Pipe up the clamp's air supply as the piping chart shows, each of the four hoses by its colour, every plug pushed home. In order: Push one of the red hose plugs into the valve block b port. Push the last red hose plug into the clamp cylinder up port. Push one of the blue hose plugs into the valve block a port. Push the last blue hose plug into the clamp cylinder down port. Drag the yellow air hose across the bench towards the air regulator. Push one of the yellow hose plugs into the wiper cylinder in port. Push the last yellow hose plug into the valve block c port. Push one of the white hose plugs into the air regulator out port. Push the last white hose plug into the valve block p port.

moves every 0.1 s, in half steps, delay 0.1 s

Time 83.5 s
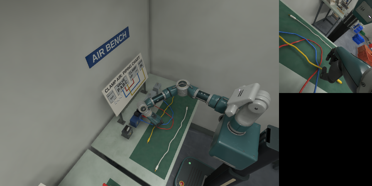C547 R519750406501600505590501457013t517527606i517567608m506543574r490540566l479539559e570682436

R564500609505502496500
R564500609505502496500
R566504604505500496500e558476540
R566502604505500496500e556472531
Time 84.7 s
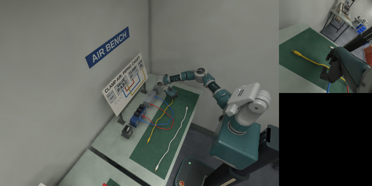C547 R560753475506599512589500454013t517527606i517567608m506543574r490540566l479539559e605677455

R554526591
R545530574503500497500
R529530546
R515528521503500500500
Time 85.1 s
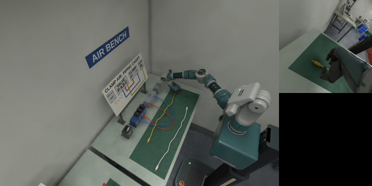C547 R571759494508599513589499454013t517527606i517567608m506543574r490540566l479539559e605682455

R505516503
hold
hold
hold
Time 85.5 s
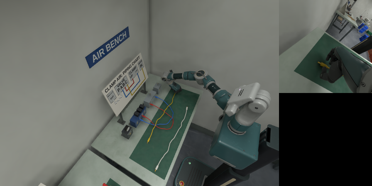C547 R572762496507599514589500454013t517527606i517567608m506543574r490540566l479539559e605683455

hold
hold
R499498496
R498498494
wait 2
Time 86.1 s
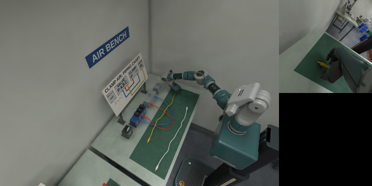C547 R571762495507599514589500454013t517527606i517567608m506543574r490540566l479539559e605683455

hold
R502506496500502500500
R503516495500504500500
R505524493500506500500
R505524493500506500500t500503500i500497500
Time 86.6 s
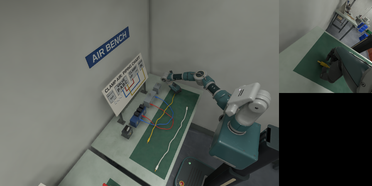C547 R572765495508599514588500452013t517527606i517567608m506543574r490540566l479539559e604685455

R503518495t500505500i500495500
R502512496
R500506497i500495500
Ri500495500
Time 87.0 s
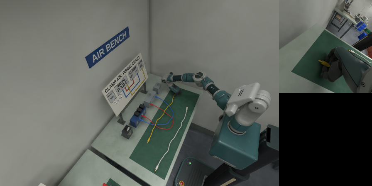C547 R572768495508599514587500450006t517531606i518562608m506543574r490540566l479539559e603687454

Rt500501500i501495500
Rt500502500i501495500
Rt500503500i501495500
Rt500503498i500497498
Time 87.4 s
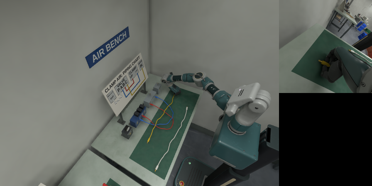C547 R572768495508599514587500450002t517533607i519557608m506543574r490540566l479539559e603687454

Rt502510494i502490493m500500497r500501498l500501498
Rt502517490i503484489r500500497l500500497
Rt503518489i504483488m500500497r500500497l501500497
Rt502519490i503482489m500500497r500500497l501500498
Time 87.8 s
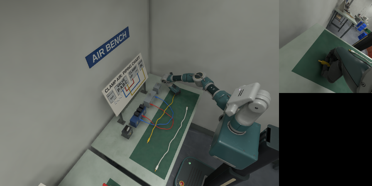C547 R572769495508599514587500450000t518535605i519556607m506543571r490540563l479539557e603687454

Rm500500497r500500497l501501498
Rm500500497r500500497l500500498
Rt503519489i504482488m500500497r500500497l500500498
R502496496
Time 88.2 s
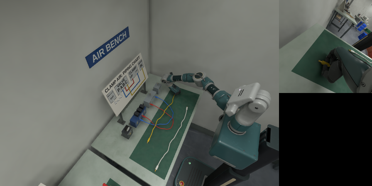C547 R572768495508599514587500450000t517535605i519556608m506543567r490540560l479540554e603687454

R500484494500498500500m500500497r500501497l500501498
R499472496500494500500e501480502
R498464494500478500500
R496464493500462500500m500501498r499501499l500501499
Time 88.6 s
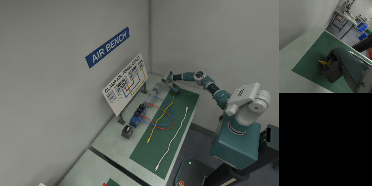C547 R571764494507599514590500457000t517535605i519556608m506544565r491541557l479541552e605683455

R492466491500452500500
R490470488499448498500
R487476488499448498500m500501499r500502499
R487480488499448498500
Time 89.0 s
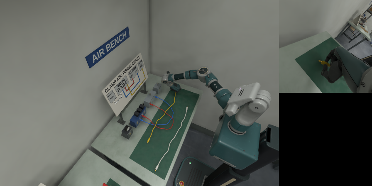C547 R569758493502599515600500492000t517535605i519556608m506545563r490542556l478541551e610676456

R485484486500448500500
R484486485500448500500
R483488483499448498500
R483490483497448500500
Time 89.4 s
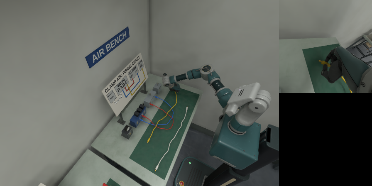C547 R565755490497599514595499530000t517535605i519556608m506545562r490543556l478541551e614673457

R482496482498448501500
R482498482500448500500
R480502480500448500500e524506503
R479506481498450501500
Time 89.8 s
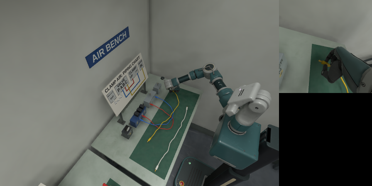C547 R561755487492599511577500563000t517535605i519556608m506545562r490543556l478541551e619672458

R478512487498454501500
R478516493500460500500
R479518497500476500500
R482516500
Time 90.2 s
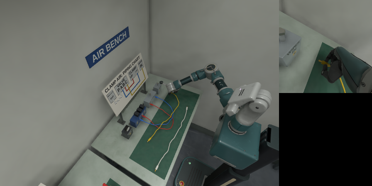C547 R556758485489599507557500582000t518535605i519556608m506545562r490543556l478541551e620673458

R489510502
hold
hold
R500498497
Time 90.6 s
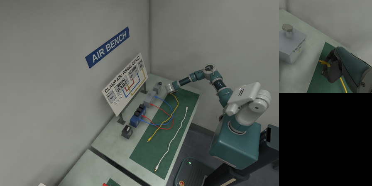C547 R555760486489599507557500582000t518535605i519556608m506545562r490543556l478541551e619674458

hold
hold
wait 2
R502498499500498500500
R499498498
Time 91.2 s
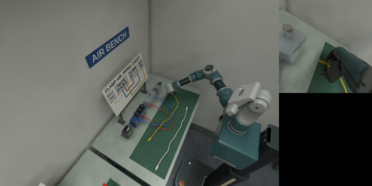C547 R554760486489599507557501582000t518535605i519556608m506545562r490543556l478541551e619674458

R485496507
R469496516
R454496523
R447496527
